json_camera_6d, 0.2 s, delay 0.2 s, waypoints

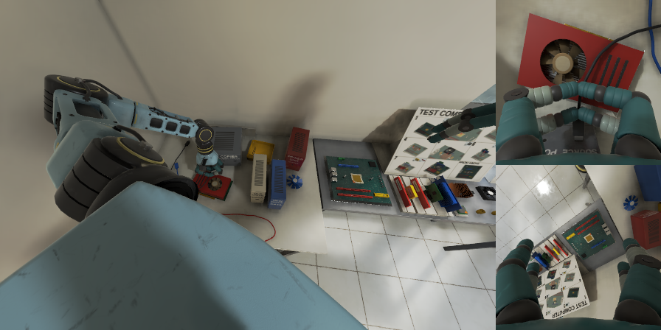R 455 -34 330, 0 53 85, -77 -55 34, 112, tips 19 -66 131, 19 66 131, -19 66 131, -19 -66 131. L -164 42 731, -1 74 68, -100 -2 1, 0, tips 19 5 108, 19 -5 108, -19 -6 108, -19 6 109. Base. Head 40 58. Camera 689, 0 -53 -85
{"right": {"position": [0.455, -0.034, 0.330], "rotation": [-0.643, 0.650, -0.405, -0.766, -0.545, 0.341], "gripper": 0.112, "thumb": [0.019, -0.066, 0.131], "index": [0.019, 0.066, 0.131], "middle": [-0.019, 0.066, 0.131], "ring": [-0.019, -0.066, 0.131]}, "left": {"position": [-0.164, 0.042, 0.731], "rotation": [-0.027, 0.677, -0.735, -1.000, -0.025, 0.014], "gripper": 0.000, "thumb": [0.019, 0.005, 0.108], "index": [0.019, -0.005, 0.108], "middle": [-0.019, -0.006, 0.108], "ring": [-0.019, 0.006, 0.109]}, "base": [0.000, 0.000, 0.000], "head": [0.698, 1.013]}

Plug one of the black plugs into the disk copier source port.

{"right": {"position": [0.455, -0.034, 0.330], "rotation": [-0.643, 0.650, -0.405, -0.766, -0.546, 0.340], "gripper": 0.112, "thumb": [0.019, -0.066, 0.131], "index": [0.019, 0.066, 0.131], "middle": [-0.019, 0.066, 0.131], "ring": [-0.019, -0.066, 0.131]}, "left": {"position": [-0.163, 0.041, 0.735], "rotation": [-0.027, 0.679, -0.734, -1.000, -0.025, 0.014], "gripper": 0.000, "thumb": [0.019, -0.006, 0.099], "index": [0.019, 0.011, 0.092], "middle": [-0.019, 0.010, 0.092], "ring": [-0.019, -0.011, 0.093]}, "base": [0.000, 0.000, 0.000], "head": [0.698, 1.013]}
